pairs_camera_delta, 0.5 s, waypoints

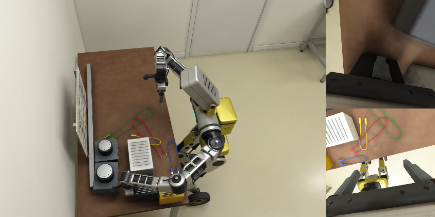R -21 -95 1704, -4 58 81, -15 -81 57, 110. L -192 496 1680, 3 57 82, -18 -80 57, 0. Base. Camera 1704, 5 -58 -81

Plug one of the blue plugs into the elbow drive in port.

R: position x=+1 y=+0 z=+0 rotation rx=+0.0 ry=-0.1 rz=+0.1 | L: position x=+10 y=-1 z=+1 rotation rx=+0.1 ry=+1.2 rz=-0.8 | base forward=+0 left=+0 turn_left=+0.0
